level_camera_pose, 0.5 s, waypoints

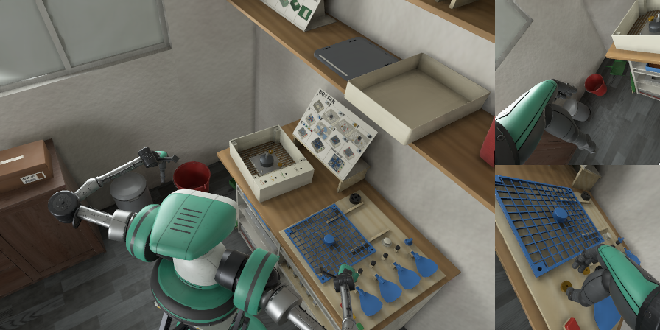R 382 1417 618, 1 100 0, 49 0 87, 38, tips 15 20 124, 24 73 125, 7 73 126, -10 40 66, -21 39 60. L -374 1175 1027, 0 100 0, -1 0 -100, 96, tips 15 12 123, 21 -106 124, 4 -106 125, -13 -107 122, -28 -104 102. Base. Camera 2271, 0 74 67, 100 1 0
R595854405501600500549500587038t500500500i500500500m500500500r500500500l500500500 L406794507500600500499500400096t500500500i500500500m500500500r500500500l500500500 B500500500

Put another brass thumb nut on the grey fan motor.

R597860402501600501550499586038l499500500
